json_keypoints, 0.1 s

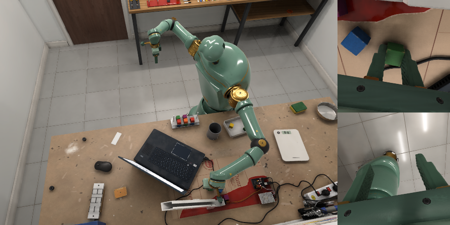R 398 -392 912, 0 0 -100, -29 -96 0, 68. L 508 581 780, 0 0 -100, 88 -48 0, 24. Base. Camera 846 708 2036, -24 -47 -85, -89 45 0
{"right": {"points": [398.2, -391.5, 1032.4, 410.8, -349.6, 912.3, 384.9, -433.7, 912.5]}, "left": {"points": [508.6, 581.0, 900.5, 527.4, 570.5, 780.4, 489.0, 591.5, 780.5]}, "base": [0.0, 0.0, 0.000]}

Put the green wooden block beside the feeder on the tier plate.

{"right": {"points": [398.2, -391.6, 1032.3, 410.8, -349.8, 912.2, 384.9, -433.8, 912.4]}, "left": {"points": [507.8, 581.1, 901.9, 522.4, 573.1, 781.9, 492.7, 589.2, 782.0]}, "base": [-0.1, 0.0, 0.000]}
